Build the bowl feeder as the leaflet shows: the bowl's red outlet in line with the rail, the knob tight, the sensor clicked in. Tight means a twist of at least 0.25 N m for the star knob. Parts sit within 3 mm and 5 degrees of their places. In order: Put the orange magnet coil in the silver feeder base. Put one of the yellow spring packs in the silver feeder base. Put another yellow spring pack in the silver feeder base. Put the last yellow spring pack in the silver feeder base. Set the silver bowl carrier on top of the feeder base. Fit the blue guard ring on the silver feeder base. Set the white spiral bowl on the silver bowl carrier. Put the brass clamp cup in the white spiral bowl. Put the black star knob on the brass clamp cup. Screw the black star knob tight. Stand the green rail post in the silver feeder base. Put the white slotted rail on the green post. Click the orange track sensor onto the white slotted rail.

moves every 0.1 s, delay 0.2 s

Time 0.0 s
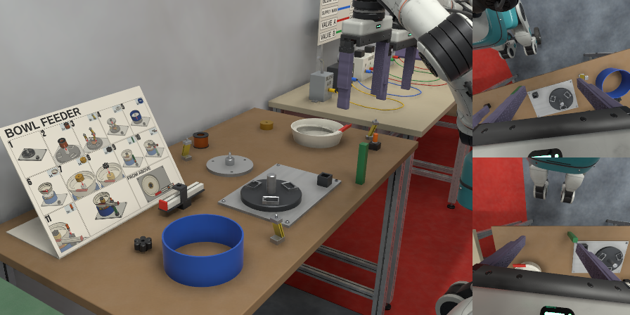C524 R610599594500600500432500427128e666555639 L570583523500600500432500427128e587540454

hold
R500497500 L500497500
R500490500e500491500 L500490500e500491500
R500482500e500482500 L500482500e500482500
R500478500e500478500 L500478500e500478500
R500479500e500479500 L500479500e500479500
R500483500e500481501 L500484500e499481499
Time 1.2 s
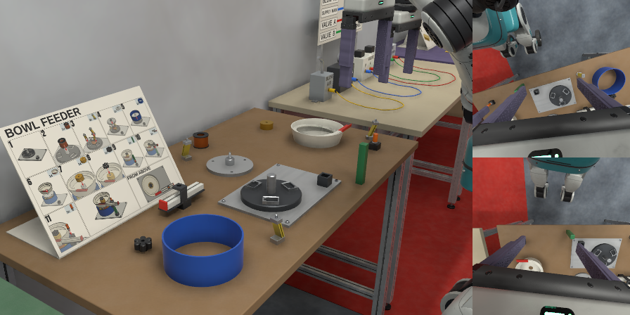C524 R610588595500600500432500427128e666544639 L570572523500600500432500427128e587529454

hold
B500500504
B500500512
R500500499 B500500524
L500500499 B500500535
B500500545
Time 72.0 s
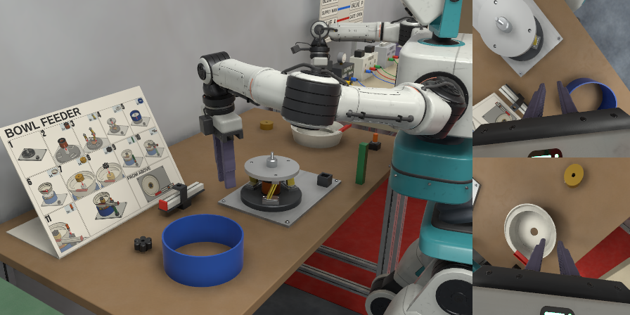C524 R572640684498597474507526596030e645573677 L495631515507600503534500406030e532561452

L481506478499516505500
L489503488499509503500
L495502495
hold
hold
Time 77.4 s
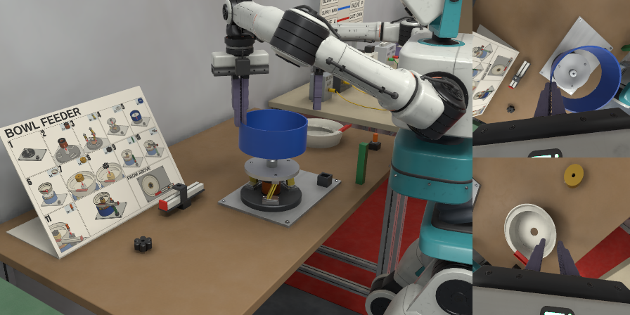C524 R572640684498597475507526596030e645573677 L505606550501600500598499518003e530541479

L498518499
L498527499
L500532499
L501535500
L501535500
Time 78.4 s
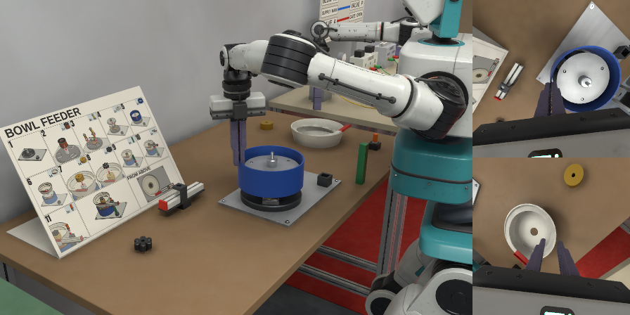C524 R572640684498597475507526596030e645573677 L504633549503600500598497518003e525551479

L502506500
L502505500
L502505501
L501507500
L501508500
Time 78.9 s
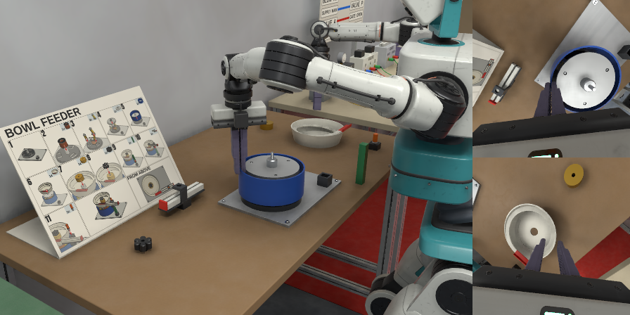C524 R572640684498597475507526596030e645573677 L505638549503600500598497518003e525554479

L501509500
L501508500
L501505500
hold
hold
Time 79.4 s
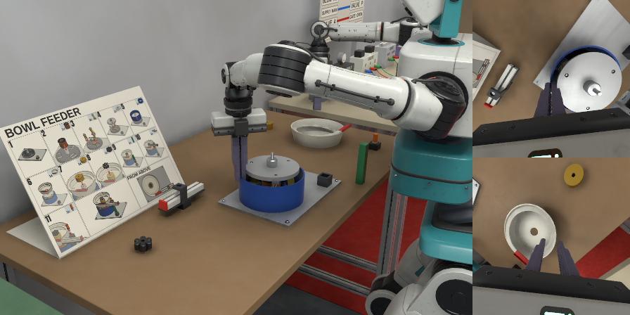C524 R572640684498597475507526596030e645573677 L505643549503600500598497518003e524556480

L500502500500500500515
L499502500500500500505
hold
hold
L502501500
L500498500
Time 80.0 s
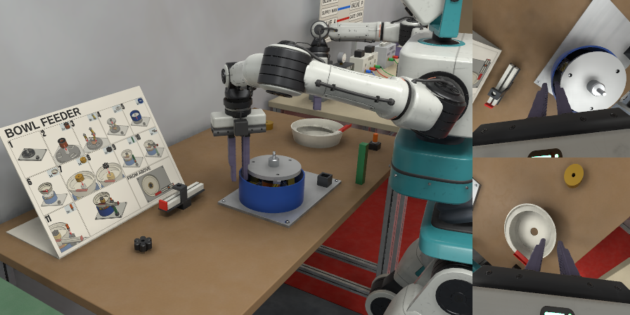C524 R572640684498597475507526596030e645573677 L504643549502600500598498518018e524556480

L500491500
L500483500
L500476500
L499473499500499500540
L493476493500496500540
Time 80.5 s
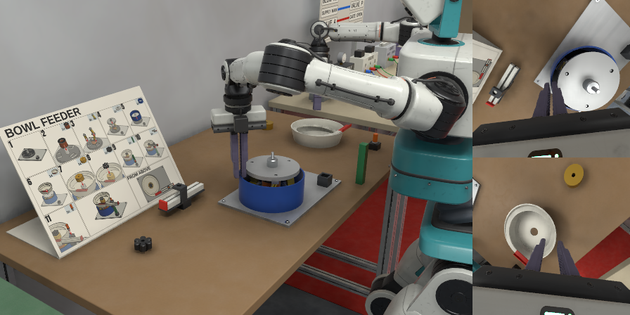C524 R572640684498597474507526596030e645573677 L505639549503600500598497518007e524554479

L485482485500492500540
L475496474500486500540e504498484
L467509466500482500540
L464514463500480500538
L463515463499480501500
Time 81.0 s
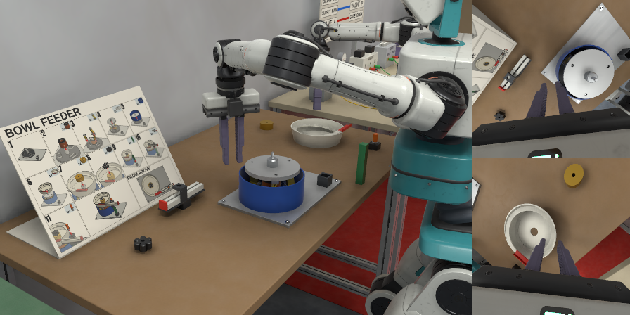C524 R572640684498597474507526596030e645573677 L498629543502600501595498530032e526551474

L463515463499480501500
L463515463499480501500
L464516462499480501500
L464515462499480501500
L464514463499480501500e497509503
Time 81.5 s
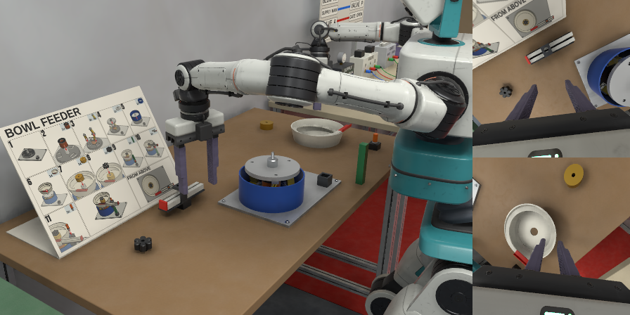C524 R572640684498597474507526596030e645573677 L478637522502600501577498564070e526557466

L464514464499480501500
L465513466499481501500
L469513468499483501500
L477510477500488501500
L485506485500492501500
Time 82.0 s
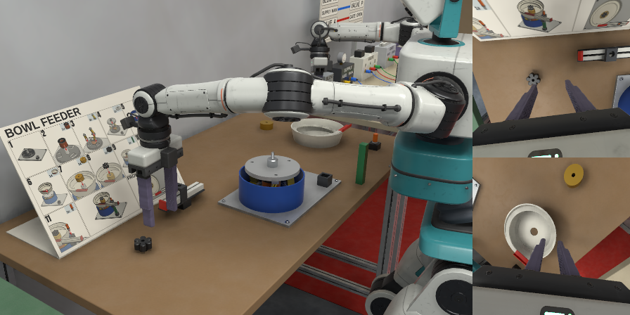C524 R572640684498597475507526596030e645573677 L459645502501600500548499588070e524565469

L492502493
L497500498499499501500
L499500501
hold
hold
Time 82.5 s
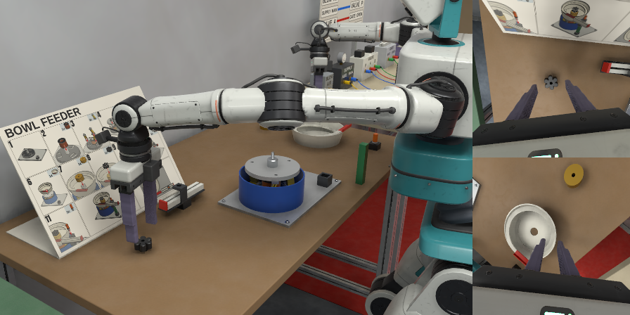C524 R572640684498597475507526596030e645573677 L452648494501600500535500594070e522569473

R500507499
R499515499
R499521499500501500500
R499523499
R500520499
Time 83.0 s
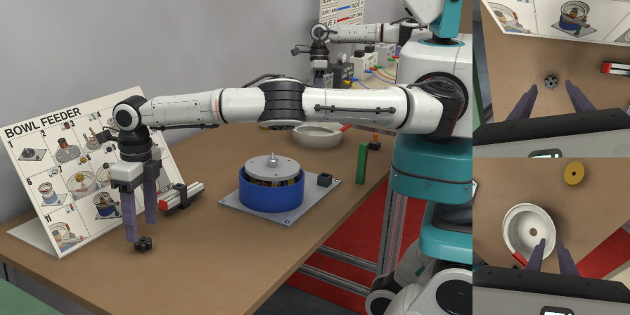C524 R572643684498597474507526596030e644574677 L451648494500600500535500594070e522569473

R500515500
R500509500
hold
hold
R500500500500500500470
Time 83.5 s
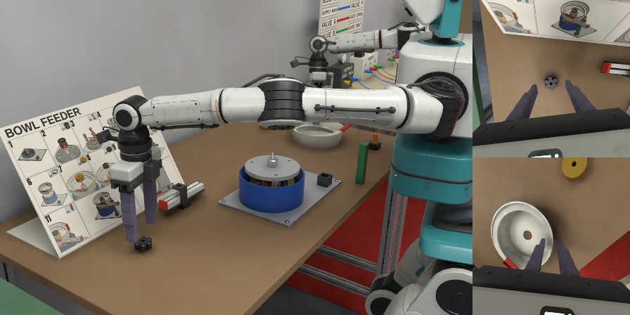C524 R572652684498597474508526596030e644577677 L451648495500600500535500594070e522569473

hold
hold
hold
hold
hold
R500498500
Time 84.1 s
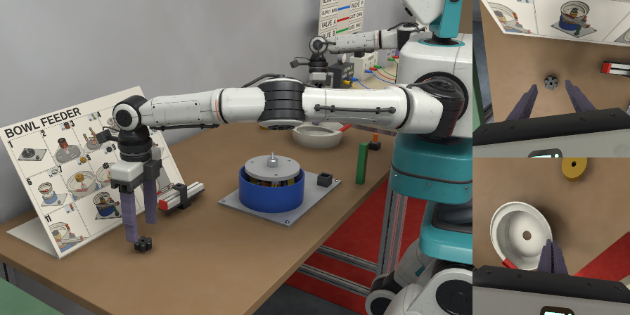C524 R572652684498597475508525596002e644577677 L451648495500600500535500594070e522569473

R500489500
R500480500
R500476500
R500478499
R500486499
R500495500
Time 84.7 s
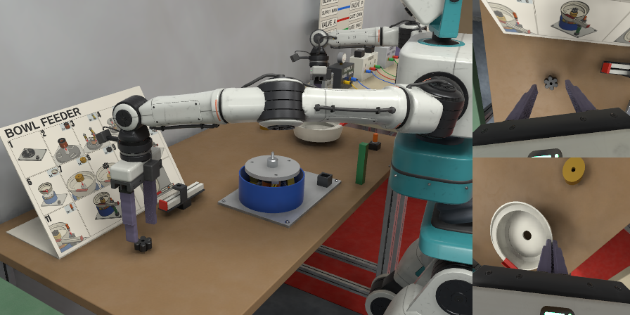C524 R572646684498597475508525597002e645575677 L451648494500600500535500594070e522569473

hold
hold
R497496491
R493493482
R488488471
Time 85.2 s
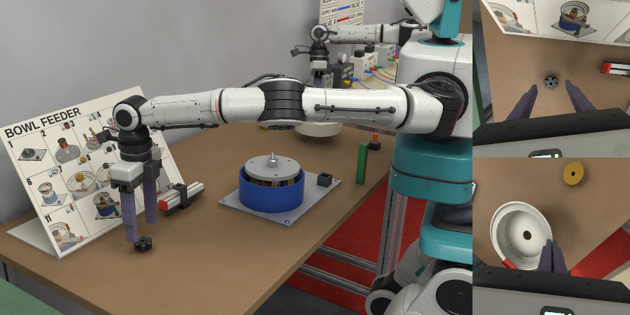C524 R572642684498597475508525596002e645574677 L451648495500600500535500594070e522569473

R484485462498499500500
R481483455e487490498
R480483453
R480482452
R480482452
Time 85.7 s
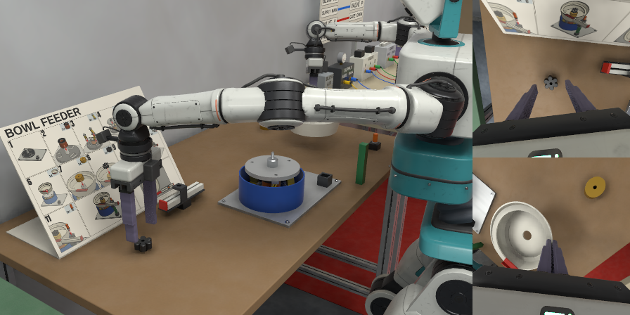C524 R565636667498597475508525596002e641572677 L451648495500600500535500594070e522570473

R481482453
R481482452499499501500
R480482452
R480482453
R480482453
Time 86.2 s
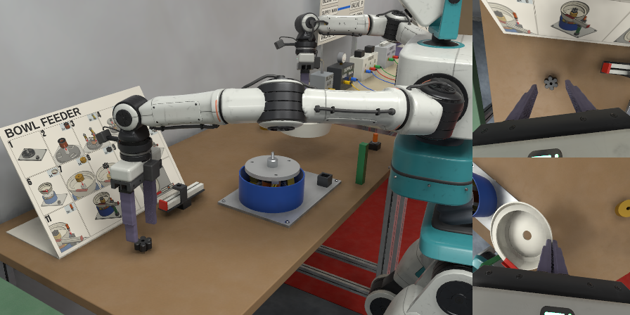C524 R554627641498597475507525597002e628567674 L451648495500600500535500594070e522570473

R480483452e466485483
R480482452
R480482453
R481483453499499500500
R480483452
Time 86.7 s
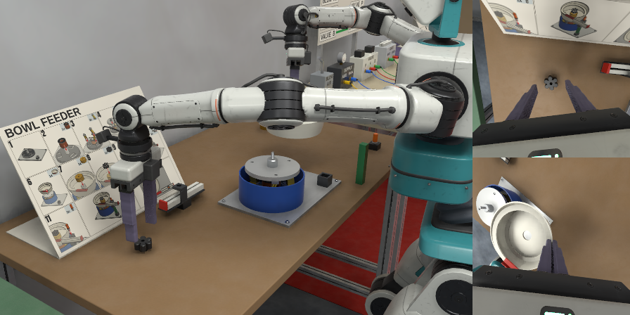C524 R543618614498597475507525597002e611559666 L451648495500600500535500594070e522569473

R480485452
R480490452
R481500455
R483508459
R488511470
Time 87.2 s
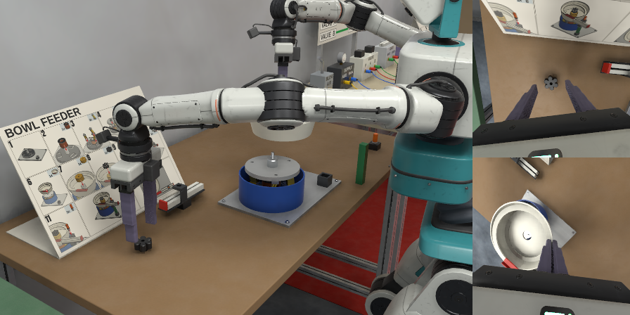C524 R532610588499597475506525597002e593554650 L451648494500600500535500594070e522569473

R492509482
R496505492
hold
hold
hold
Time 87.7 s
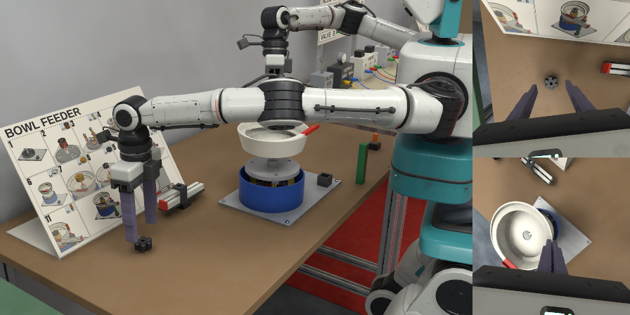C524 R526614574498597475506525597002e584555639 L451648495500600500535500594070e522569473

R501504500
R501508499499499500500
R501509500
R500509500
R500511500
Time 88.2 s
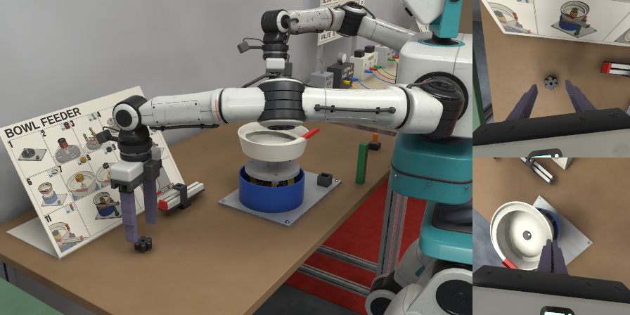C524 R526617574499597475505525597002e584557640 L451648495500600500535500594070e522569473

R500513500e499504501
R500515500e500504502
R500516500
R500514500
R500509500
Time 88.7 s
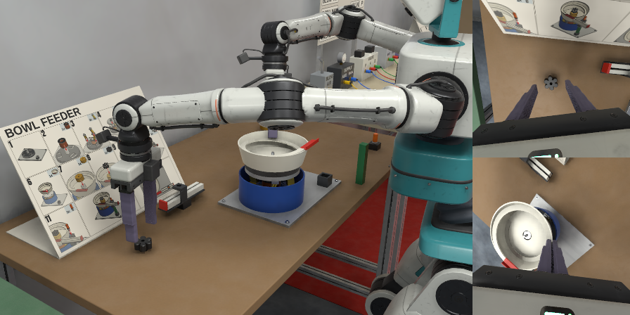C524 R526625574499597475505525597002e584559640 L451648495500600500535500594070e522569473

R500504500
hold
hold
R500501500500500500514
hold
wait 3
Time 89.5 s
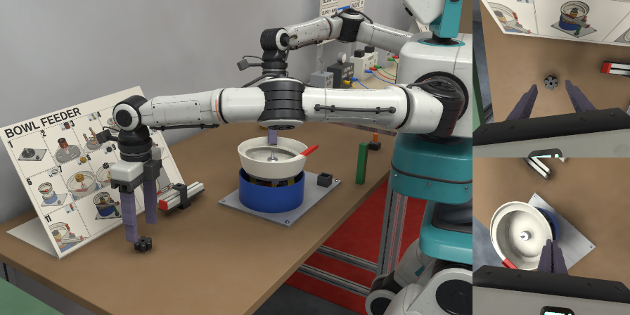C524 R526628574499597474505526597002e584561641 L451648495500600500535500594070e522569473

hold
R500495500
R500486502
R500477508500500500540
R501472516501500501540
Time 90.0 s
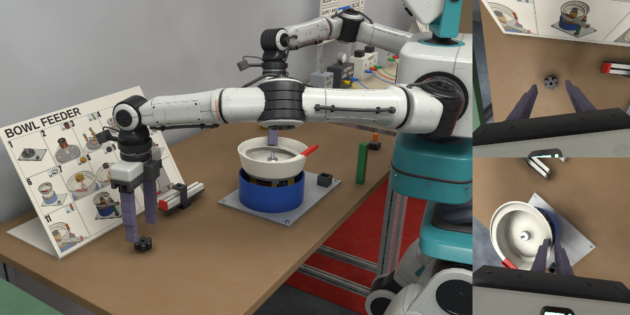C524 R526628574499597474505526596016e584561641 L451648495500600500535500594070e522569473

R501480529502500502540
R501499543503499502540
R501513553504499502540
R502517556504499503529
R502516555504499504500
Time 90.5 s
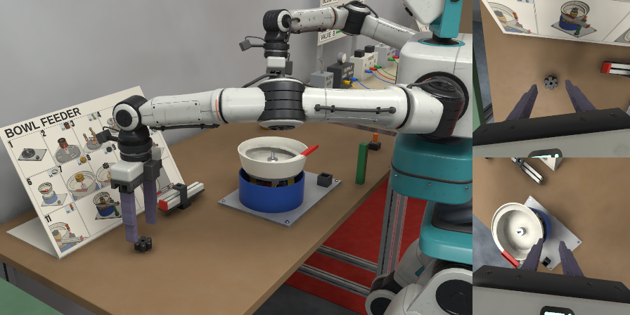C524 R527618587496597477504523597051e589557647 L451648494500600500535500594070e522569473

R502516555504499503500
R501515555504499503500
R501515555504499503500
R501516555504499503500e520506515
R501516555504499503500
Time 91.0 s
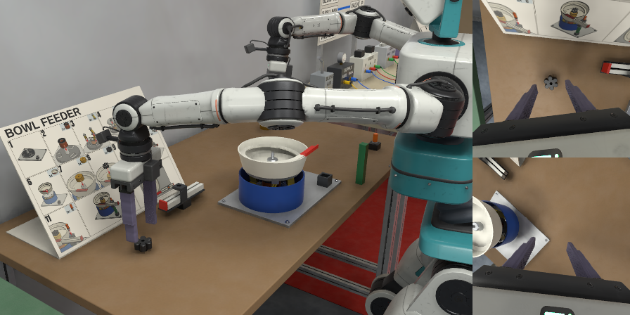C524 R527627617490598484501517599080e602562661 L451648495500600500535500594070e522569473

R501514555504499504500
R502515555504500504500
R501515555504500504500
R501516555504499503500
R501515555503499503500
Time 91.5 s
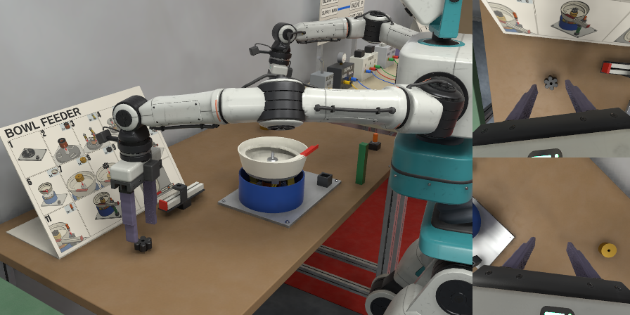C524 R528636647484598490498510599080e613567668 L451648495500600500535500594070e522569473

R501515556504500504500
R501515554504500504500
R501514551504500504500
R500511542503500503500
R500508530502500502500
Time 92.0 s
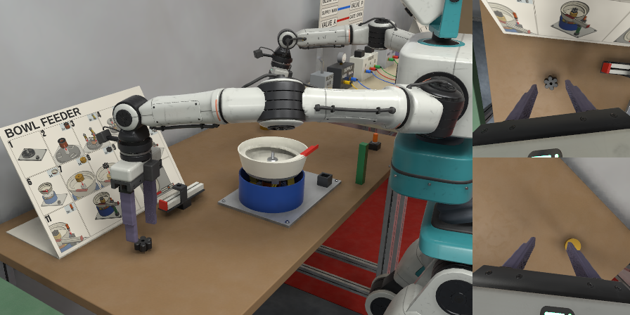C524 R529644678478597496497504600080e618573672 L451648495500600500535500594070e522569473

R500505517502500502500
hold
hold
hold
hold
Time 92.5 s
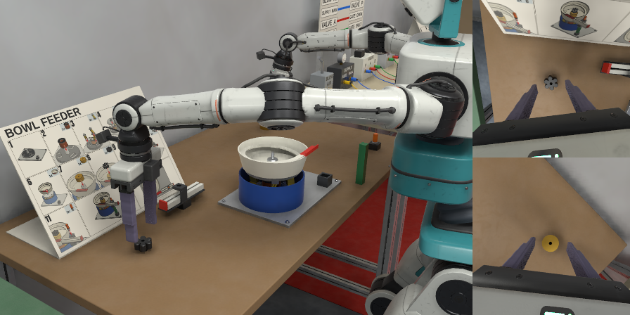C524 R529648692474597499496500600080e618576672 L451648495500600500535500594070e522569473

R500506500
R499512499e497501499 Le500500500
R499516499
R499517499
R500517500
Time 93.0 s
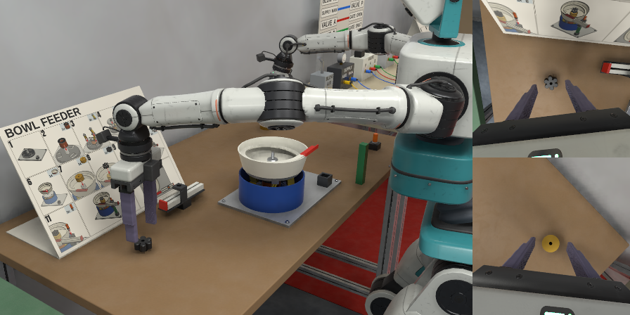C524 R529651692474597499496500600080e618577672 L451648495500600500535500594070e522569473

R500512500
R500506500
R500502500
hold
R500500500500500499460
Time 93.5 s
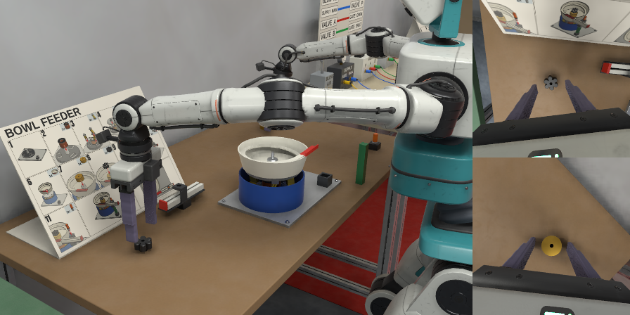C524 R529658692474597499496500600080e617579671 L451648495500600500535500594070e522569473

R500500500500500499460
R500500500500500500460
R500500500500500500460
R500500500500500500460
R500500500500500500490
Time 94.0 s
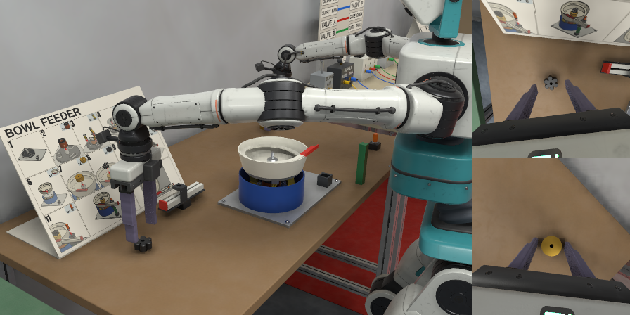C524 R529658692475597499496500600056e617579671 L451648494500600500535500594070e522569473

R500498500500500500490
R500490500500500500490
R500480500
R500475500
R500477500
R500486500
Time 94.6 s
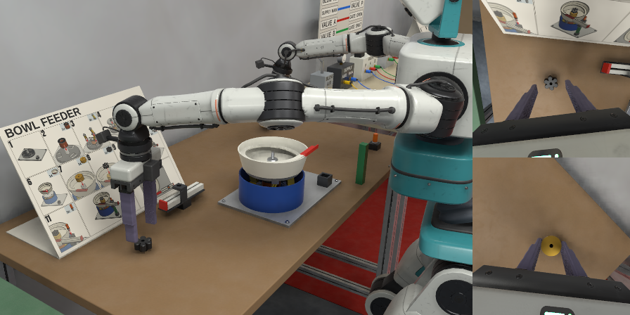C524 R529654692475597499496500600048e617578671 L451648495500600500535500594070e522569473

R500495500
hold
hold
R499496491500498500500
R499493481500495500500
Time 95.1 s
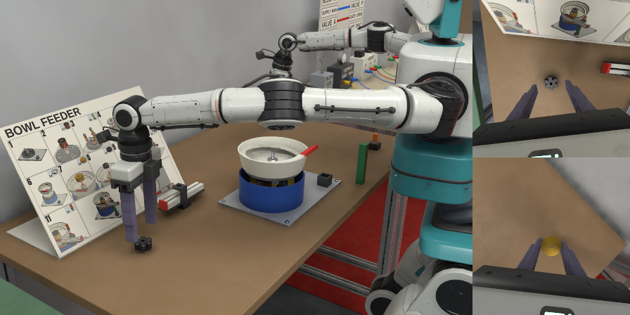C524 R529648692475597499496500600048e618575672 L451648495500600500535500594070e522569473

R499489468500492500500
R500487458499489500500
R499485451499487500500
R499483449500486500500
R499483447500486500500e498489498
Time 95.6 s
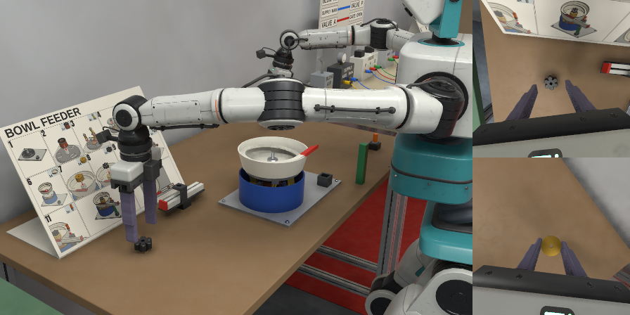C524 R528643676475597496482500598048e620573672 L451648495500600500535500594070e522569473

R499483448499487500500
R499484448499487500500
R499484447499486500500
R499483447499486500500
R499483448500486500500
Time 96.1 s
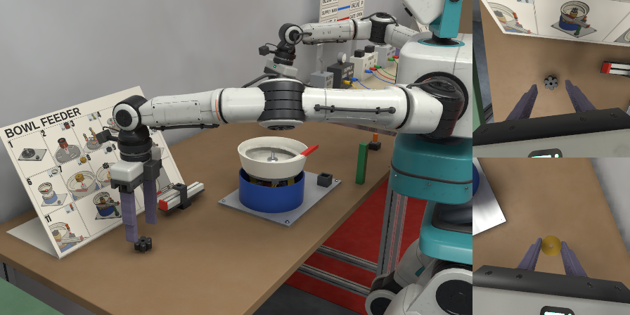C524 R528634647476597489458500591048e618568671 L451648495500600500535500594070e522569473

R499483448500487500500
R499484448499487500500e481487487
R499483448499486500500e480486485
R499483448500486500500e478490483
R499483448500487500500
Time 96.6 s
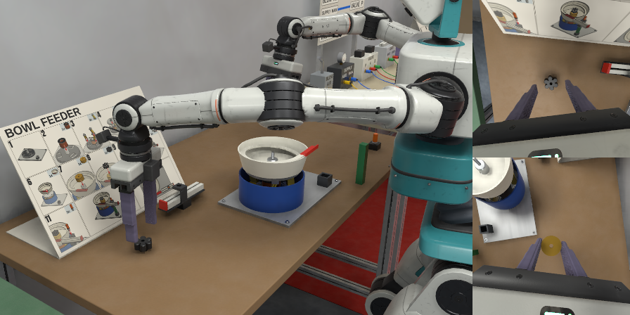C524 R527626619480597483436500577048e608563665 L451648495500600500535500594070e522569473

R500484448500487500500
R499483449499486500500
R499484449499486500500
R499488448500486500500
R499494447500487500500
